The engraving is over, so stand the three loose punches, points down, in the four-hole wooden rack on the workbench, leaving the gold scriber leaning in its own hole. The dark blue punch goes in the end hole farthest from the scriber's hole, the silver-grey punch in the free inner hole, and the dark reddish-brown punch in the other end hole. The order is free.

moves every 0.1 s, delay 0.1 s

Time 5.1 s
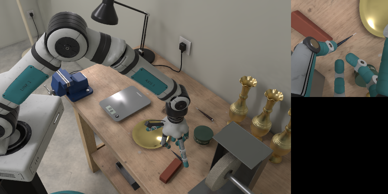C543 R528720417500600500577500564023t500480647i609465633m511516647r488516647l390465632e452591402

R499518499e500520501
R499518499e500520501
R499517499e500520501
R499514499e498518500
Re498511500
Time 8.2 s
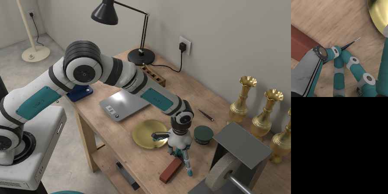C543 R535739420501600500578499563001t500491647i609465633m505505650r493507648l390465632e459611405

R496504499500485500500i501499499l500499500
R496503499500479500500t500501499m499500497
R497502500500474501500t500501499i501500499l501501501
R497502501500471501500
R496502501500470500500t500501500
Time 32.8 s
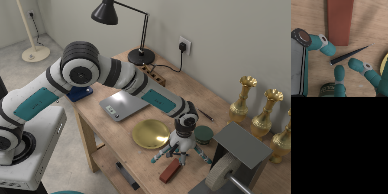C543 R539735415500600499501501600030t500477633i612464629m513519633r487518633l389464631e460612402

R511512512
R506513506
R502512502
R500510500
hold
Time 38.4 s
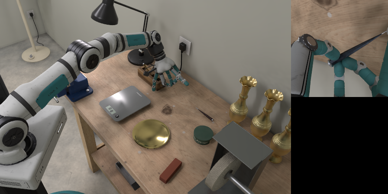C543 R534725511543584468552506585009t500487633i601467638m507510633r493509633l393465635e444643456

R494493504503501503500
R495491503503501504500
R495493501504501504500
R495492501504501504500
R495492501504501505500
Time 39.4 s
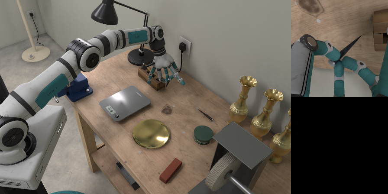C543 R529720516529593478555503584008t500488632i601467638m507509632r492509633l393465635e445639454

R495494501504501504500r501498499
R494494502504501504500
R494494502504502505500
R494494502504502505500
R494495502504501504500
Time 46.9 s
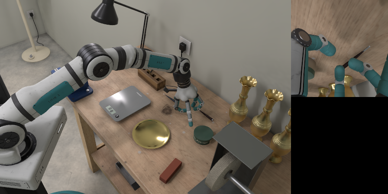C543 R555732477527595486594477526030t500477633i613463629m514518632r487519633l387464629e458632435

R495489505497483506500
R493492507497475508500
R492497509496469509500
R491498510496466510500
R490500510497464510500
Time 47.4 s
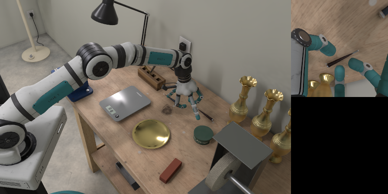C543 R552729482519598490575492565030t500477633i613463629m514518632r487519633l387464629e459633436

R490501510498463509500
R490502510499463509500
R491503511500464508500
R491504510501465507500
R491504508502468507500
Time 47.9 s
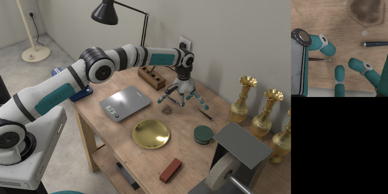C543 R547730488507600496516502599030t500477633i613463629m514518632r487519633l387464629e460639437

R493504506502474505500
R495504504501481503500
R496503503501489502500
hold
hold
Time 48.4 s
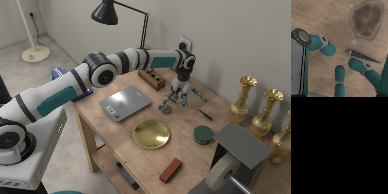C543 R544733491500600500479500598030t500477633i613463629m514518632r487519633l387464629e461643437

R499498499500500500500
hold
R498499499
R498499499500503500500
R498499500500507500500
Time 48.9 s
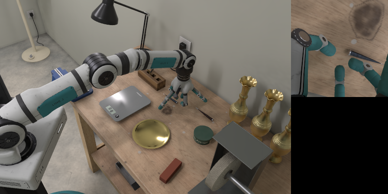C543 R544733491500600500479500598030t500477633i613463629m514518632r487519633l387464629e461643437

R497500500500511500500
R497500501500514500500
R497500502500515499500
R496501503500515499500
R496500503501515500500
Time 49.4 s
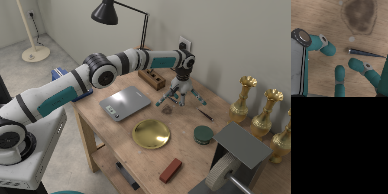C543 R543734493501600500503500600030t500477633i613463629m514518632r487519633l387464629e460644438

R496500503501516500500
R496501503500516500500
R496501503500515500500
R496501503500515500500
R495501504500515500500
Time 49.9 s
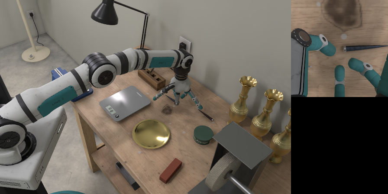C543 R542735495500600500529500596030t500477633i613463629m514518632r487519633l387464629e460644439

R495501504500516500500
R496501504500516500500
R496501505501515500500
R495502505501515500500
R494503504500515500500
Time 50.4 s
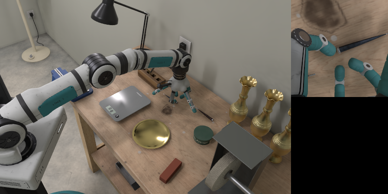C543 R540736498500600500559500581030t500477633i613463629m514518632r487519633l387464629e459646441

R495503505500515499500
R495505505500513499500
R495510505500507500500
R496512504500503500500
R497511501
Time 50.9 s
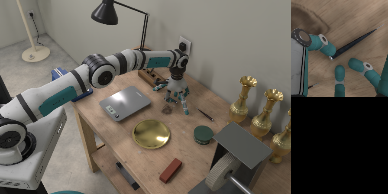C543 R538741501500600500575500566030t500477633i613463629m514518632r487519633l387464629e459650443

R498507499
hold
R499499499
Rt500502500m499499500r501498500
R498499499t500505500m497496500r503496500
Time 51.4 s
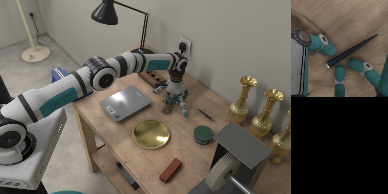C543 R538744502500600500575500566029t500477633i613463629m514518632r487519633l387464629e459651443

Rt500505500r503496500
Rt500505500m497496500r503496500
Rt500505500m497496500r503496500
Rt500505500m497496500r503496500
Rt500505500m497496500r503496500
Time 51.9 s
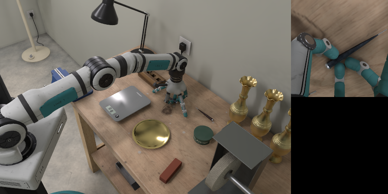C543 R538744502500600500575500566015t500485633i613463629m510513633r491513633l387464629e459651443

Rt500505500m497496500r503496500
Rt500500499m497496500r500499500
Rt500501499i499500501m499499499r501498499
Rt500503498i495501504m499499498r501498498l504501503
Rt500504498i494502505l505502505
Ri494502505l506502505
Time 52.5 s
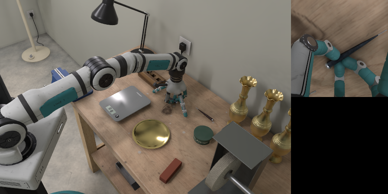C543 R538744502500600500575500566009t500488633i610464631m507510633r493510633l389464631e459651443

R499498499i495502504l506502505
R499494499l503501503
R498490499i495502504l504501503
R498485499500499499500
R498480501498498497500i497501502l501500500
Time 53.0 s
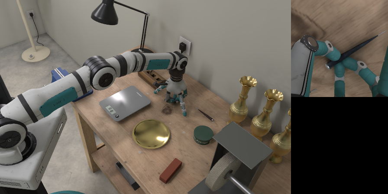C543 R538741502501600500575500566009t500488633i604466636m507511633r493511633l396466637e458648443

R497473504494496493500l501500500
R495466507490494488500r501497498l501500501
R494460510486492485500
R494458512484490483500
R495463511484491484500l500501500
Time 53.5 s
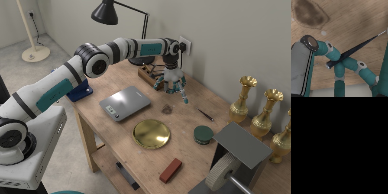C543 R537724505521596484567497574009t500488633i601467638m507511633r493511633l397466638e449636449

R496470509486493486500l499500499
R497480506489495490500
R497487504492496493500m500498499l501500500
R498494502496498496500
hold
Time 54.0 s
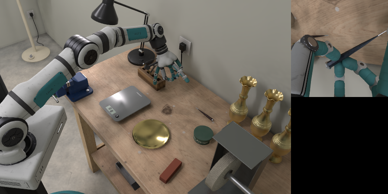C543 R536712509542585469558501582009t500488633i601467638m508510633r493511633l398467638e444635453

hold
hold
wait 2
R497499498
hold
hold
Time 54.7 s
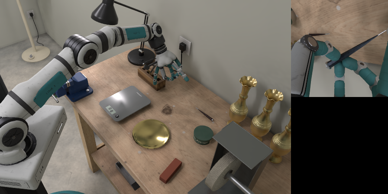C543 R536713509543585469558501582009t500488633i601467638m508510633r493510633l399467638e444635453

hold
R497506500
R495514501
R494521503
R493523503
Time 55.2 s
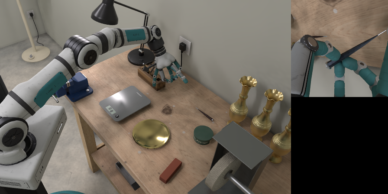C543 R534718510543585469558501582009t500488633i601467638m508510633r493510633l399467638e444637455

R494521502
R495515502
R494506503
R494497505501500501500
R494493503502500503500
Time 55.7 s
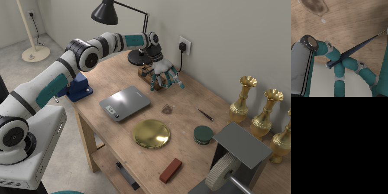C543 R532725513542585469558501582009t500488633i601467638m508510633r493510633l399467638e443641456

R495493501503500504500
R496493501504500505500
R497493501504500505500
R496493501504501504500r501498499
R495493501504501504500
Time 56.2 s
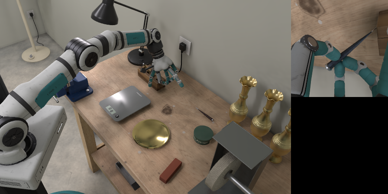C543 R530722514535590475558501581009t500488633i601467638m508510633r493510633l399467638e444639455

R495493501504500505500
R496494501503500505500m498499499
R496494501503500504500
R496494501504500504500
R495493501504500504500
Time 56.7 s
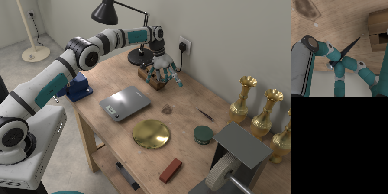C543 R528720516527594481558500581007t500489632i601467638m507509632r493510633l399467638e445637453

R495494501503501504500
R495495501503501505500
R495495501504500505500
R495495501504500504500
R495495501504500504500
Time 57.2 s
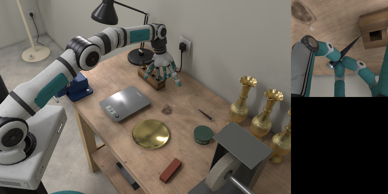C543 R526718517518597487559500581007t500489632i601467638m507509632r493510633l399467638e446636452

R495496501503500505500
R495495501503500505500
R495496502504501504500
R495494501504501504500
R496491500
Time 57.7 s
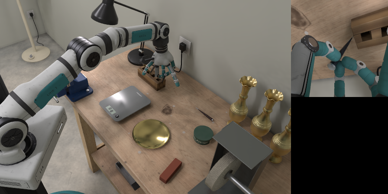C543 R523716519510599493560500580007t500489632i601467638m507509632r493510633l399467638e447635451

R497486500501500501500
R497484501501499501500
R497483502500497500500
R496486503500493500500
R496489505500489500500
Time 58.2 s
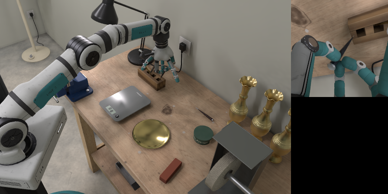C543 R522709520509599494555500583007t500489632i601467638m507509632r493510633l399467638e446634450

R495491506500486500500t500501499r503498498
R495491507500484500500
R495490507501483500500
R494491507501483500500r501497498
R494491507500483500500
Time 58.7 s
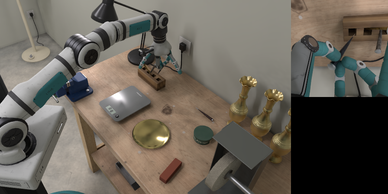C543 R520704525510600498528499596007t500489632i601467638m507509632r493511633l399467638e445633451

R494491508500483500500
R494492508500483500500r502498498
R494492508500483500500
R494492507501483499500
R494492507501483499500
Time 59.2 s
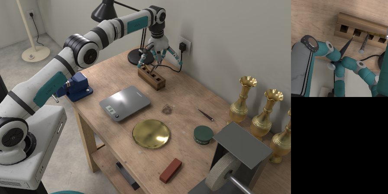C543 R518701530510600501498500600007t500489632i601467638m507509632r493510633l399467638e444634453

R494492508500483499500
R494494508500483499500
R494494508500483499500
R493493508500483499500
R493494508500483499500
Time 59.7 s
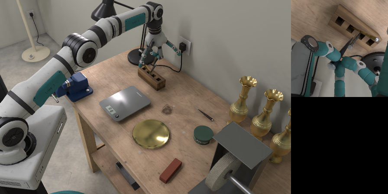C543 R515697536511599505462500593007t500489632i601467638m507509632r493510633l399467638e443634454

R494494508500483499500
R494494507500484498500
R494495507500484498500
R494495507500483498500
R494496508500483498500
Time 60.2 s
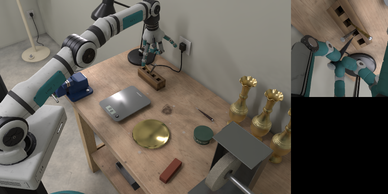C543 R513695541512599508434502576007t500489632i601467638m507509632r493510633l399467638e441636456

R493496508500483498500
R493496508500483498500
R494496507500483498500
R494498507500483498500
R494498507500483497500
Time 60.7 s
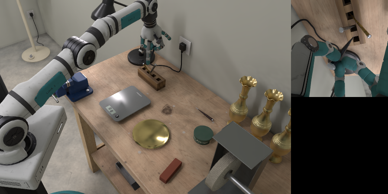C543 R511694546512599511413505550007t500489632i601467638m507509632r493510633l399467638e441640458

R493498507500483497500
R493499507500483497500
R493500507500484497500
R494501507500484497500
R494502507500483497500
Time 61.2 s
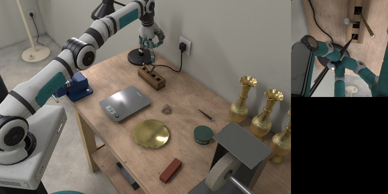C543 R508694552513598515402510520007t500489632i601467638m507509632r493510633l399467638e440643460

R494504506500483497500
R494505506500483497500
R494507506500484496500
R493510506500484496500
R494512505500486497500
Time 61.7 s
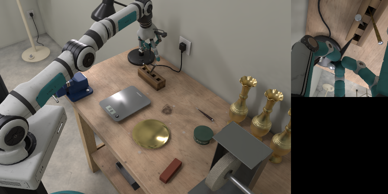C543 R506698557514597519402516487007t500489632i601467638m507509632r493510633l399467638e438643461

R495518504500490498500
R496519502500495499500
R497516500
R498508498
hold
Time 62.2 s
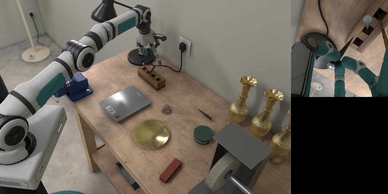C543 R505707559514597520404518478007t500489632i601467638m507509632r493510633l399467638e438645461

R498498497
hold
hold
hold
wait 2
R497498497
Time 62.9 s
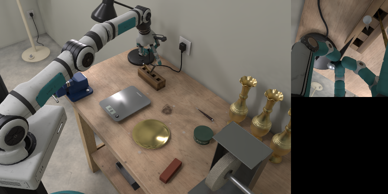C543 R505707558514597520404518478007t500489632i601467638m507509632r493510633l399467638e438645461

hold
hold
hold
R492501499r503497497
R485503499
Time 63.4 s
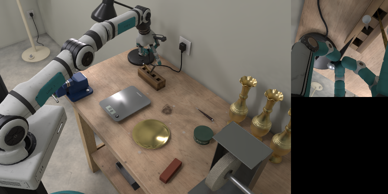C543 R504708558514597520404518478007t500489632i601467638m507509632r493510633l399467638e437642461

R480504499r501498498
R481506499
R488508499
R495510499
R499512497r502497498
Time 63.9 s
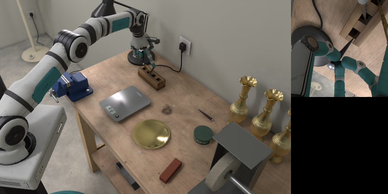C543 R497712559514597520404518478007t500489632i601467638m507509632r493510633l399467638e434634461

R500514494
R500514493
R500513493
R500511495
R499509497t500501500r501498499
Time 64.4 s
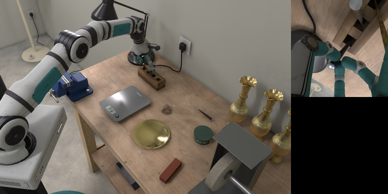C543 R498720556514597520404518478007t500489632i601467638m507509632r493510633l399467638e435635460

R498504499r500499500
R498500499t500499500m500501500r500501500
Rm501501500
Rt500498499r500501499
Rt500497500i503499498m502503500r498502500l497499498
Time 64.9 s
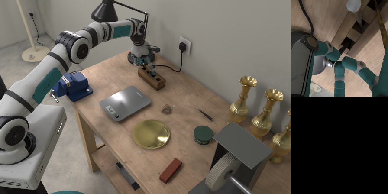C543 R498722556514597520404518478009t500488632i601467638m508510632r492511633l399467638e435635460

Rt500493500i507498495m504505500r496505500l493498495
Rt500492501i508497494m504507501r496506500l492497494
Rt500494500i507498494r497504500l493498494
Ri505498496l495498496
Rm501501500
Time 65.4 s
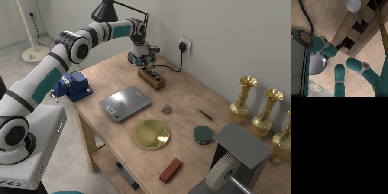C543 R498722556514597520404518478025t500479633i611464631m512517633r488517633l389464631e435635460

Rl498499498
hold
hold
Rl497499497
Ri500500499
R499499499
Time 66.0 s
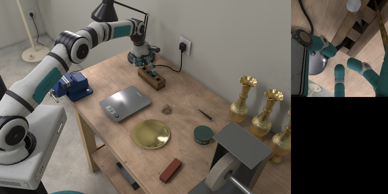C543 R498722556514597520404518478026t500479632i612463630m512517633r488517633l390464632e435635460

Ri501500499
R499498499
R499498499i502499498l498500498
Ri504499496
R499497499t500498500m501502500r499502500
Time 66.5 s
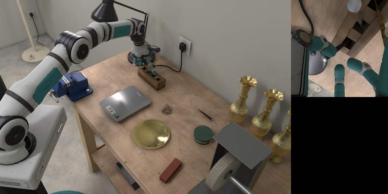C543 R498722556514597520404518478026t500479632i610464632m512517633r488517633l388464630e435635460

R499489499
R499479498
R502470495500501500500
R506467490500504500500
R513473482502514502500
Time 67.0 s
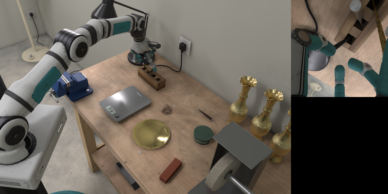C543 R498714556514597520404518479030t500477632i611464631m513519633r487519633l389464631e434632459

R520483474504525504500
R525491470505530505500
R525496469505531505500
R526501468505531505500
R527504467505531505500
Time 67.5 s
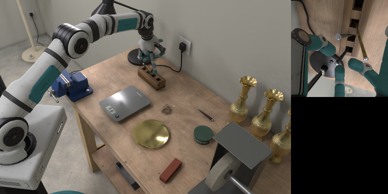C543 R510706543516597520404511524030t500477632i611464631m513519633r487519633l389464631e438623452

R527506466505531505500
R527507466505531505500
R527508466505530504500
R527509466505530504500
R527510467506531504500
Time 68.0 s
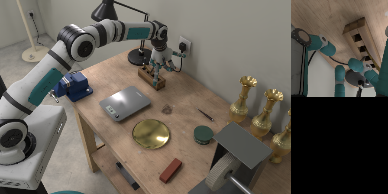C543 R526710525518596519434497575030t500477632i611464631m513519633r487519633l389464631e444620444

R527512466506531505500
R528512466506531505500
R528512467507531504500
R527513467507530504500
R527514466506530504500
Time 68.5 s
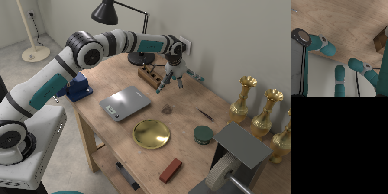C543 R543717507521596519488483598030t500477632i611464631m513519633r487519633l389464631e452623437

R527514467506531504500
R527514468507531504500
R526515468508530504500
R525515468508530504500
R523513471507528504500
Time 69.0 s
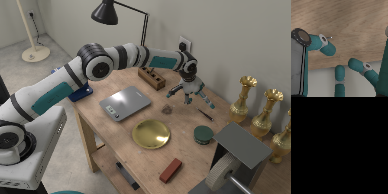C543 R559726489523595519546472584030t500477632i611464631m513519633r487519633l389464631e461631430

R519512476506524503500
R514511481504516502500
R510508486502509501500
R505504492501504500500
hold
